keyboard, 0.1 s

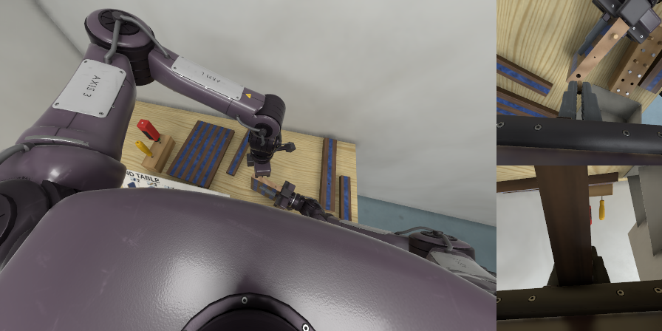R 66 678 230, -87 0 48, -48 0 -87, 22. L 40 566 246, 0 100 -1, 9 -1 -100, 6. Base. Camera 788, 0 90 43, 100 0 0

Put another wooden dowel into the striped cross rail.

R> x22 L> f5 x6
